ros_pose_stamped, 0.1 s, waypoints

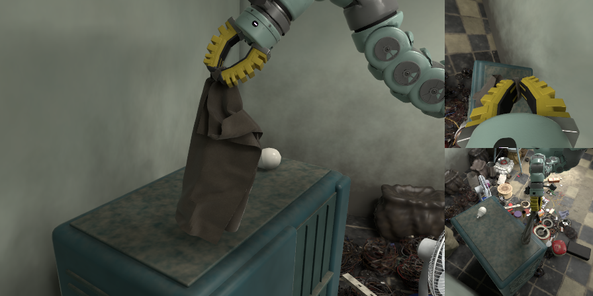R 582 -362 331, 68 -17 -71, 47 -64 60, 4. Camera 867 180 427, -44 -83 -34, -88 47 0
pose: {position: {x: 0.5821, y: -0.3616, z: 0.3307}, orientation: {x: 0.854, y: 0.356, z: 0.304, w: 0.225}}
gripper: {position: 0.0038}

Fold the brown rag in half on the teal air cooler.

pose: {position: {x: 0.5819, y: -0.3619, z: 0.3684}, orientation: {x: 0.856, y: 0.360, z: 0.298, w: 0.222}}
gripper: {position: 0.0056}
